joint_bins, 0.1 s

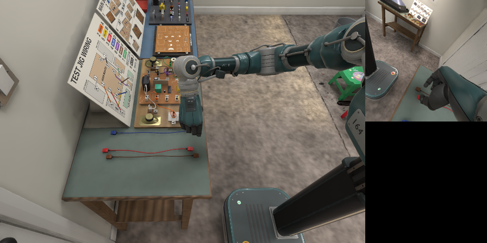R joints 16 43 -16 101 -96 95 120, 406 -198 905, -16 1 -99, 3 100 0, 10, tips 14 29 124, 15 65 126, 6 43 74, -10 40 66, -21 39 59. Torso joints 777. Base. Camera 482 216 1550, -3 -57 -82, -100 2 1

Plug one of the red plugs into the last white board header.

135 123 122 115 129 134 130 27 128 128 128 128 128 128 128 128 128 128 128 128 128 128 128 128 128 128 128
